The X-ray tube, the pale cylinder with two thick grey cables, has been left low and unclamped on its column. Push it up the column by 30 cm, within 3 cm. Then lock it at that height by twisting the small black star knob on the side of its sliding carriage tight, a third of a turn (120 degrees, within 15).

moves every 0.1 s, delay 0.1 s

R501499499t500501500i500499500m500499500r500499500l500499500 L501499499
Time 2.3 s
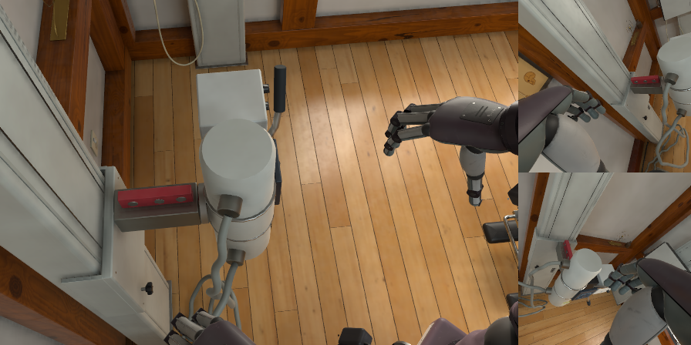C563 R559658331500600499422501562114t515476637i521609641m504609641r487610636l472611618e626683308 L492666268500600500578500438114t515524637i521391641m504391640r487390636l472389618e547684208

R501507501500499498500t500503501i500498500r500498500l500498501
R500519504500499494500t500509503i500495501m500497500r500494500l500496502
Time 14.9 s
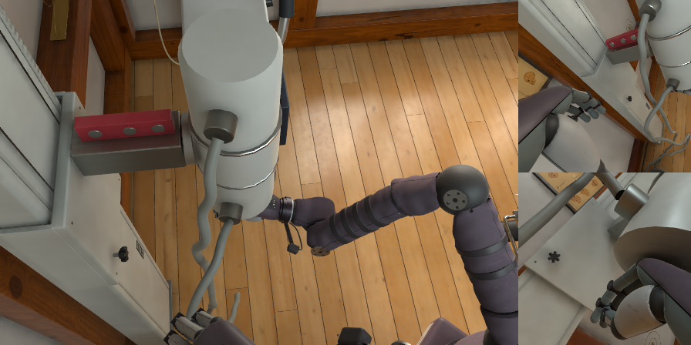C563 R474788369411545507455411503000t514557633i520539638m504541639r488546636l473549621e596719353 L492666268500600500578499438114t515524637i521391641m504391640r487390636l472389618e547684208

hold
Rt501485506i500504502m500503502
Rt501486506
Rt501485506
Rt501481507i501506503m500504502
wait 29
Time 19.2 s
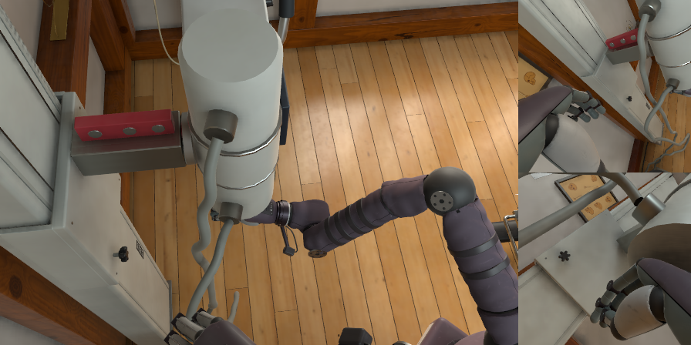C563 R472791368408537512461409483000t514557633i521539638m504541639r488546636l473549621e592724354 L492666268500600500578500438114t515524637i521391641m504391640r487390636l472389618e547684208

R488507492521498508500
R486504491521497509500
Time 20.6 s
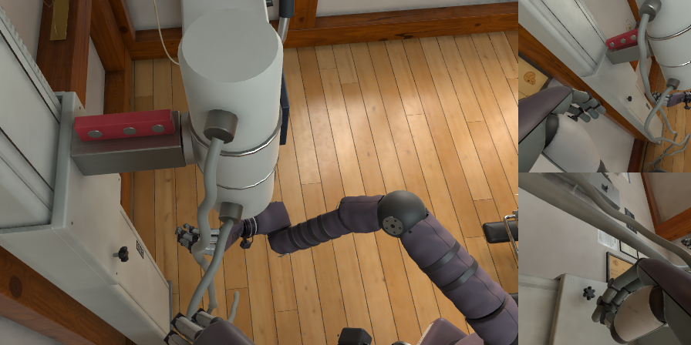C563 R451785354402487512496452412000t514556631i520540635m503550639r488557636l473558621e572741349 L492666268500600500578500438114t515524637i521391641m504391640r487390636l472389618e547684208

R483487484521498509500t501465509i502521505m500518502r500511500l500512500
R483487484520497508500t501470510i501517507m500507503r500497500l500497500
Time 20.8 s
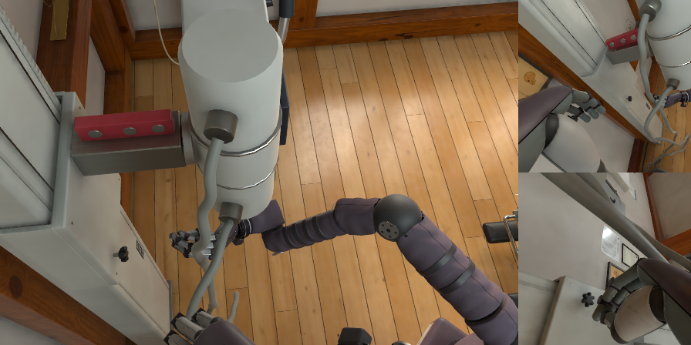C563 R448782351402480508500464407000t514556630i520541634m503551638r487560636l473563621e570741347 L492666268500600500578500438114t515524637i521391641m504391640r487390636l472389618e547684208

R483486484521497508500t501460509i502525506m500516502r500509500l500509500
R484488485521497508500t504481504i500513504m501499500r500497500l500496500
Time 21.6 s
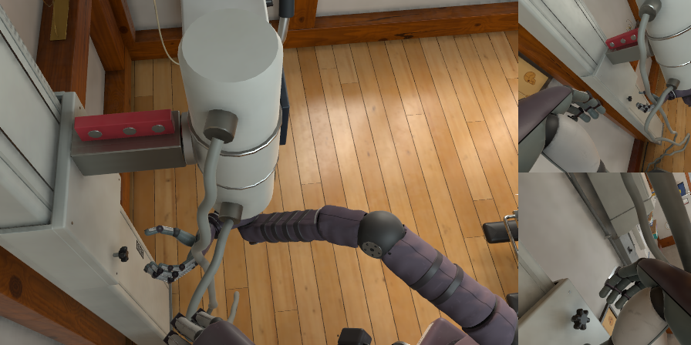C563 R437774340409461486509514401067t515501640i521583641m504583641r488582636l473586621e562746340 L492666268500600500578500438114t515524637i521391641m504391640r487390636l472389618e547684208

R495495496508499504500
hold
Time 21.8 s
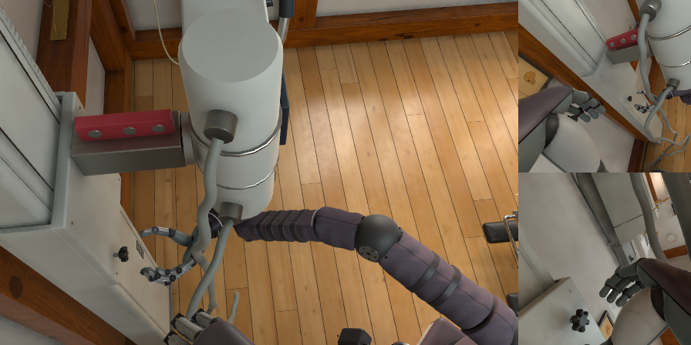C563 R436773339410459482509522403068t515500640i521584641m504584641r488584636l473587620e560748339 L492666268500600500578500438114t515524637i521391641m504391641r487390636l472389618e547684208

hold
hold
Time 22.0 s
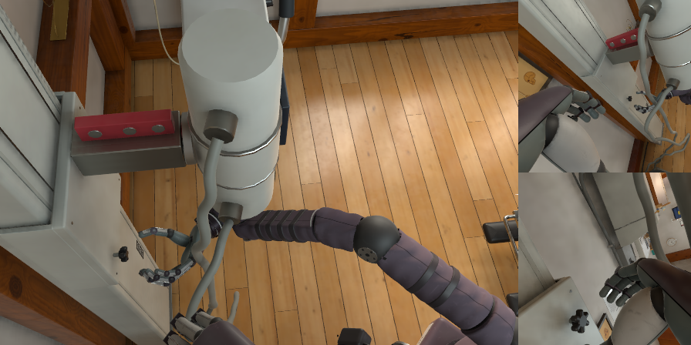C563 R435773338411459481509524403069t515500640i521584641m504584641r488584636l473587620e560748338 L492666268500600500578500438114t515524637i521391641m504391640r487390636l472389618e547684208

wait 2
R491497499
R482496498
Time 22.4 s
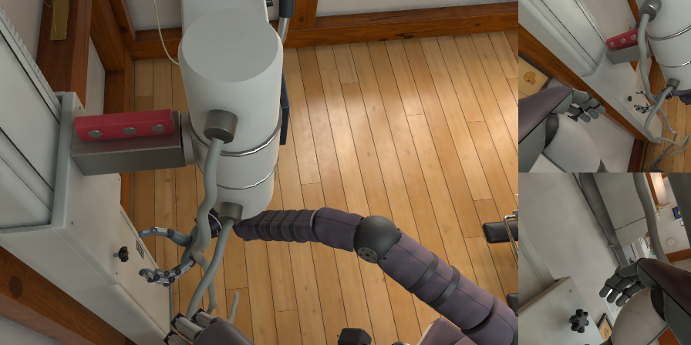C563 R435773338411459481509524403069t515500640i521584641m504584641r488584636l473587620e560748338 L492666268500600500578499438114t515524637i521391641m504391640r487390636l472389618e547684208

R477495496
R480495497
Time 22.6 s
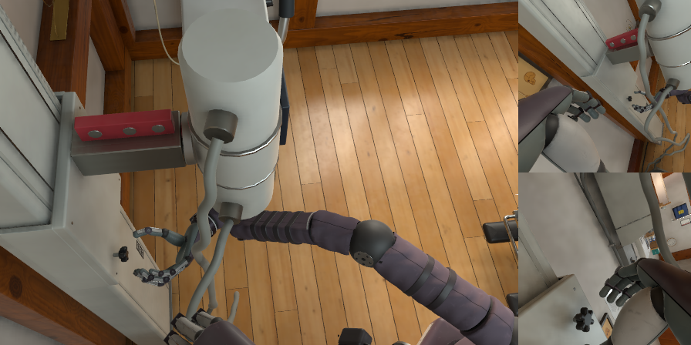C563 R430772338411459481509524403069t515500640i521584641m504584641r488584636l473587620e557755336 L492666268500600500578500438114t515524637i521391641m504391640r487390636l472389618e547684208

R486494498500500500500
R491496499
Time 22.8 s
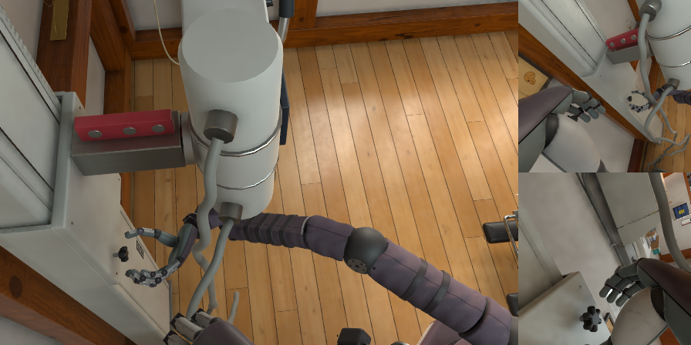C563 R427771337411459481509524403069t515500640i521584641m504584641r488584636l473587620e556757335 L492666268500600500578500438114t515524637i521391641m504391640r487390636l472389618e547684208

R496497499
hold
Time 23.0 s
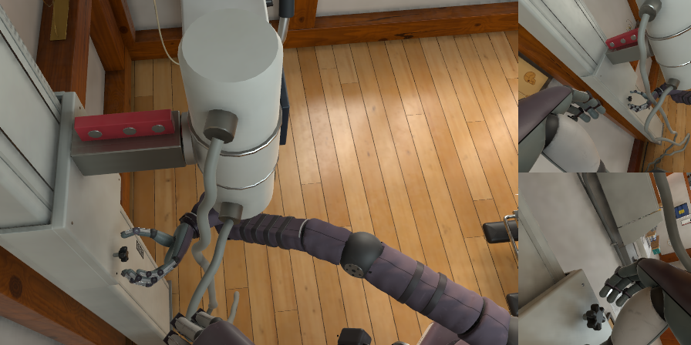C563 R425771337411459481510524403069t515500640i521584641m504584641r488584636l473587620e554762334 L492666268500600500578500438114t515524637i521391641m504391640r487390636l472389618e547684208

hold
Rt500505500i500495500m500495500r500495500l500495500
hold
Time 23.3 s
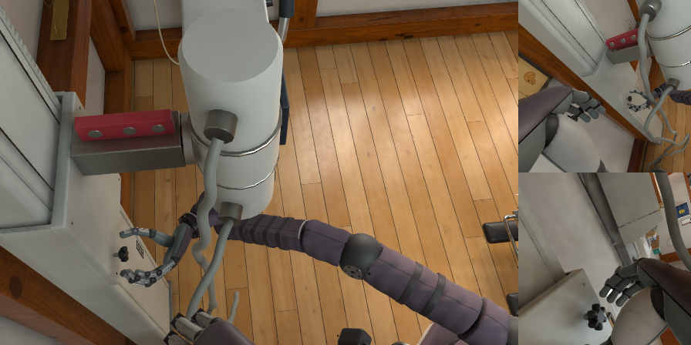C563 R425771337411459481509524403069t515500640i521584641m504584641r488584636l473587620e554762334 L492666268500600500578500438114t515524637i521391641m504391640r487390636l472389618e547684208

R501499500i500495500m500495500r500495500l500495500
Rt500503500i500495500m500495500r500495500l500495500
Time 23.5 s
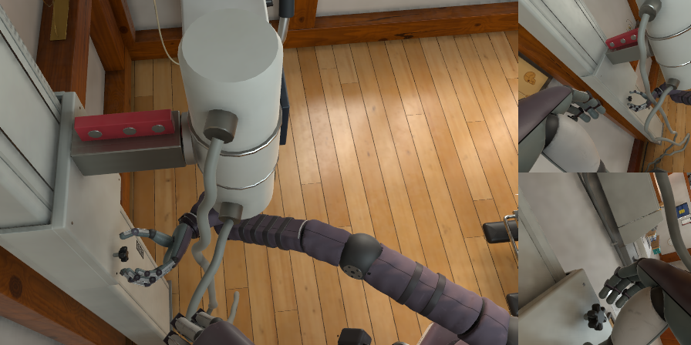C563 R425771337411459481509524403061t515504640i521580641m504580641r488581636l473583620e554762334 L492666268500600500578499438114t515524637i521391641m504391640r487390636l472389618e547684208

Ri500495500m500495500r500495500l500495500
Rt500502500i500495500m500495500r500495500l500495500
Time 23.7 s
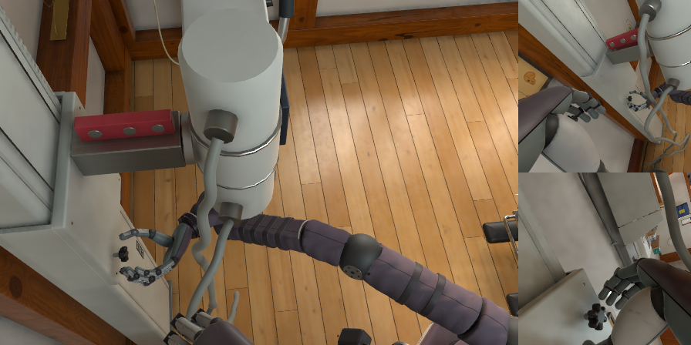C563 R425771337411459481509524403057t515505640i521578641m504577641r488578636l473580620e554763334 L492666268500600500578499438114t515524637i521391641m504391640r487390636l472389618e547684208

Rt500503500i500495500m500495500r500495500l500495500
Rt500503500i500495500m500495500r500495500l500495500
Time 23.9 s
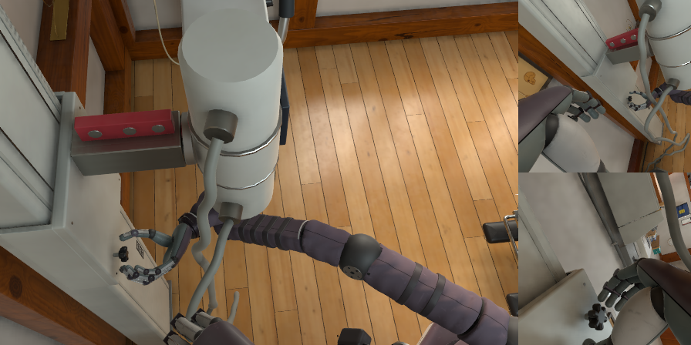C563 R425771337411459481509524403051t515507640i521573641m504573641r488574636l473576620e554763334 L492666268500600500578499438114t515524637i521391641m504391640r487390636l472389618e547684208

Rt500504500i500495500m500495500r500495500l500495500
Rt500504500i500495500m500495500r500495500l500495500
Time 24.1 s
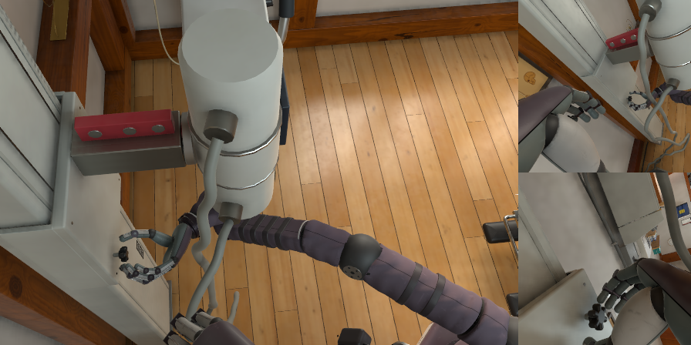C563 R425771337411459481509524403046t515509640i521570641m504570641r488571636l473573620e554763334 L492666268500600500578499438114t515524637i521391641m504391640r487390636l472389618e547684208

Rt500504500i500495500m500495500r500494500l500495500
Rt500504500i500495500m500495500r500494500l500495500
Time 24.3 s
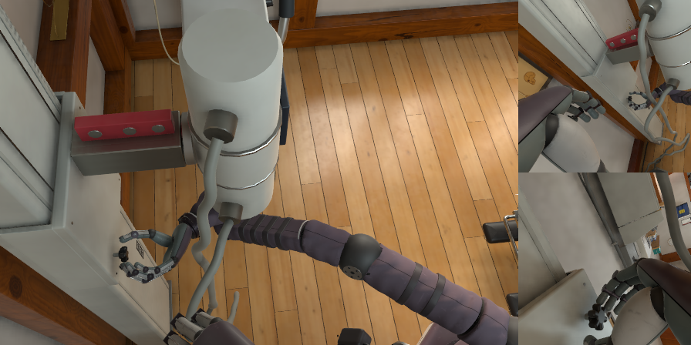C563 R425771337411459481509524403042t515511640i521568641m504568641r488569636l473570620e554763334 L492666268500600500578499438114t515524637i521391641m504391640r487390636l472389618e547684208

Rt500505500i500500499m500495500r500494500l500495500
Rt500505500i500501500m500495500r500494500l500495500
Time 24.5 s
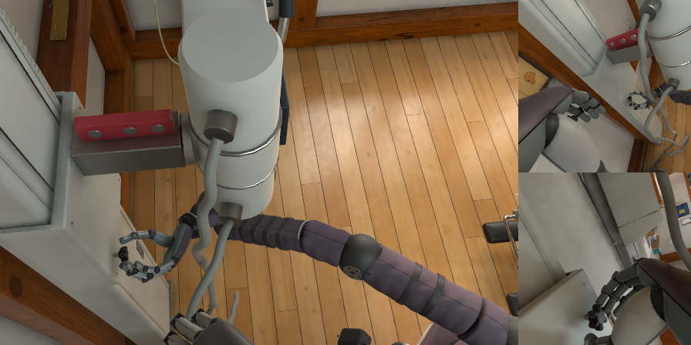C563 R425771337411459481509524403037t515514640i521566641m504564641r488564636l473567620e554763333 L492666268500600500578499438114t515524637i521391641m504391640r487390636l472389618e547684208

Rt500505500m500494500r500494500l500495500
Rt500505500m500500499r500494500l500495500
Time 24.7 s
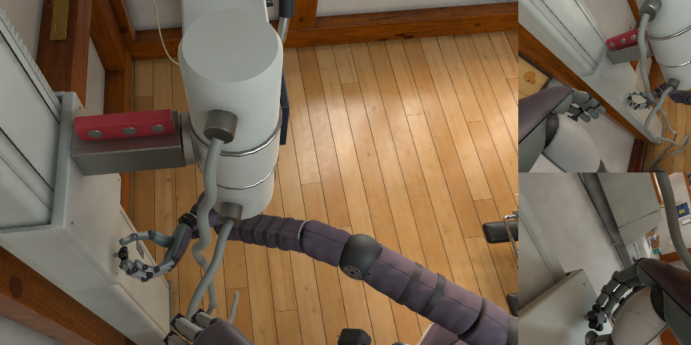C563 R425771337411459481509524403032t515517640i521567641m504562641r488560636l473563620e554763333 L492666268500600500578499438114t515524637i521391641m504391640r487390636l472389618e547684208

Rt500501500i500499500m500498499r500499500l500498500
R502499499495501497500t501511498i499493498m500496498
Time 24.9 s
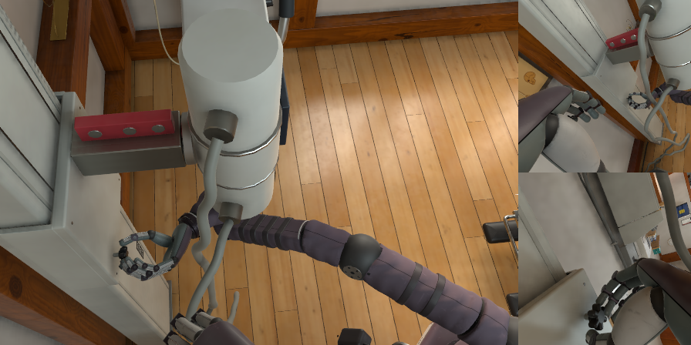C563 R425771337411459481509524403031t515519640i521568641m504561641r488556636l473560620e554763334 L492666268500600500578499438114t515524637i521391641m504391640r487390636l472389618e547684208

R502499498490501495500t501520495i499488496m500492497
R503498498484501492500t502520495
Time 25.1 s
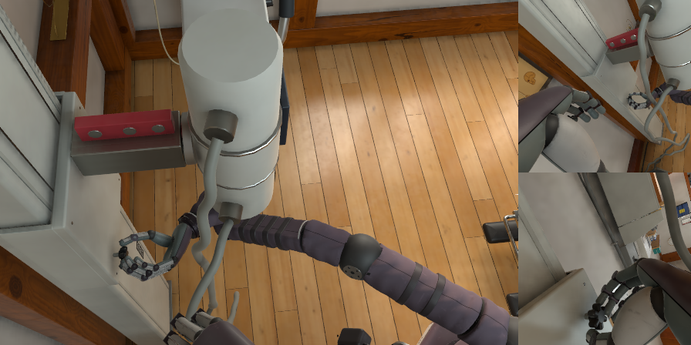C563 R425771337410459482509523403030t515519640i521567641m504561641r488557636l473560620e554762334 L492666268500600500578499438114t515524637i521391641m504391640r487390636l472389618e547684208

R503499498481500491500t503519495i499488496
R503499498479500490500t503519495i499487496
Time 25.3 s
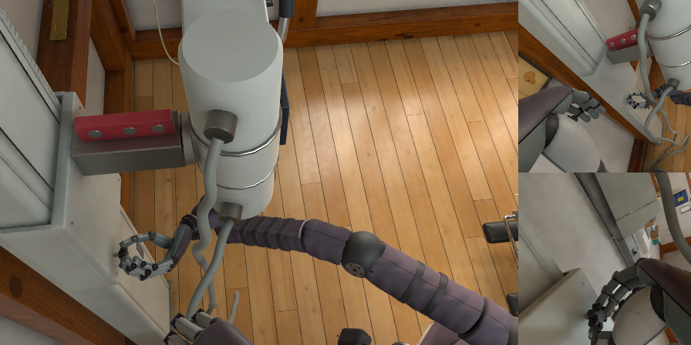C563 R425770337409462486509514401024t514523639i521566640m504558640r488558636l473560621e555759334 L492666268500600500578499438114t515524637i521391641m504391640r487390636l472389618e547684208

R503499498478500490500t504522494i499485496m501495498
R503498498478499489500t504523493i499484495m501494498
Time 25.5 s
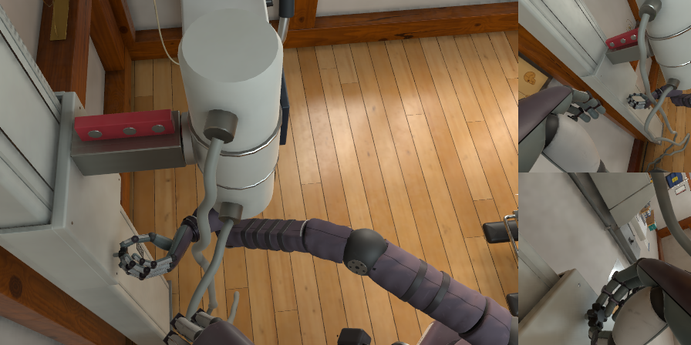C563 R425770337406466491510501400023t514524639i521566640m504557640r488558636l473560621e555756334 L492666268500600500578499438114t515524637i521391641m504391640r487390636l472389618e547684208

R503498498478498489500t504525493i499482495m500492498r500498500l500498500
R503498498478498490500t504526493m500492498r500497500l500497500
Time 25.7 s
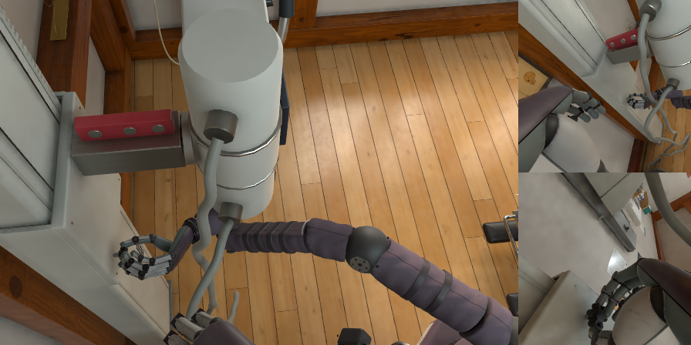C563 R425770337404473495510483402022t514524639i521565640m504557640r488558636l473560621e557753335 L492666268500600500578499438114t515524637i521391641m504391640r487390636l472389618e547684208

R503498498478498490500
R503497498478497490500t504527492i498485495m501490497r500497500l500497500
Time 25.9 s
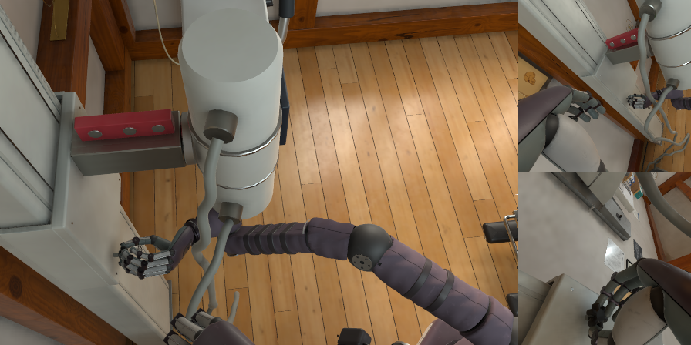C563 R425770338403477497509473404020t514525639i522562640m503556640r488556636l473559621e557752335 L492666268500600500578499438114t515524637i521391641m504391641r487390636l472389618e547684208

R502497498478496490500
R502497498478495491500t504528491i498484494r500498500l500498500
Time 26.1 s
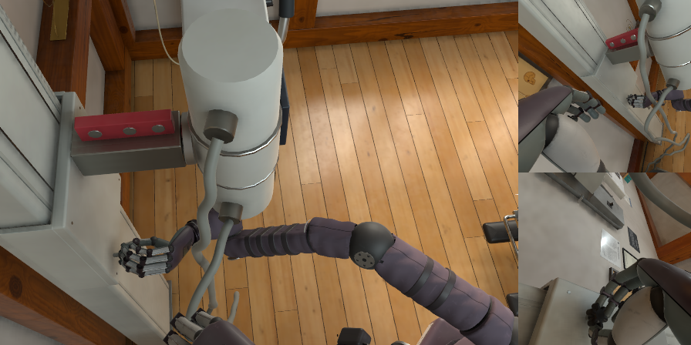C563 R425770338401484498508457410019t515525639i522562640m503556641r488554636l473557621e558751336 L492666268500600500578499438114t515524637i521391641m504391640r487390636l472389618e547684208

R502497499478495491500
R502497499478495491500
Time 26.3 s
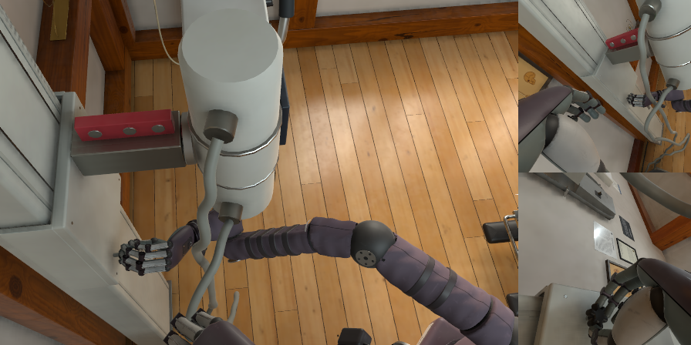C563 R425770338401489497508445417019t515525639i521561640m503556641r488553636l473555620e558751337 L492666268500600500578499438114t515524637i521391641m504391640r487390636l472389618e547684208

R501497499478494491500
R501497499478494492500
